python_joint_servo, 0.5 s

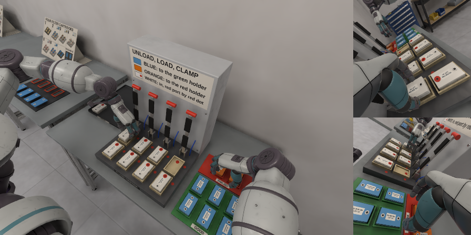R joints -10 101 54 86 131 -83 -70, 655 -558 95, 0 0 -100, 27 96 0, 63, tips 21 16 153, 30 99 155, 5 100 155. L joints 147 39 -104 113 119 -49 -26, 631 -37 54, 0 0 -100, 2 100 0, 45, tips 21 -26 153, 30 -90 155, 6 -91 155. Torso joints 254. Base. Camera 224 -557 795, 62 35 -70, 54 -84 6
right.servo_j([-0.173, 1.755, 0.939, 1.507, 2.291, -1.449, -1.213])
right.gripper.move(0.063)
right.move_thumb(0.021, 0.016, 0.153)
right.move_index(0.030, 0.099, 0.155)
right.move_middle(0.005, 0.100, 0.155)
left.servo_j([2.558, 0.675, -1.812, 1.965, 2.074, -0.850, -0.459])
left.gripper.move(0.045)
left.move_thumb(0.021, -0.026, 0.153)
left.move_index(0.030, -0.090, 0.155)
left.move_middle(0.006, -0.091, 0.155)
torso.move(0.254)
base.move(0.000, 0.000, 0.000)

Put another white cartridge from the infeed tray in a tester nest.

left.servo_j([2.532, 0.674, -1.820, 1.970, 2.045, -0.830, -0.457])
left.gripper.move(0.043)
left.move_thumb(0.021, -0.025, 0.153)
left.move_index(0.031, -0.091, 0.155)
left.move_middle(0.006, -0.092, 0.155)
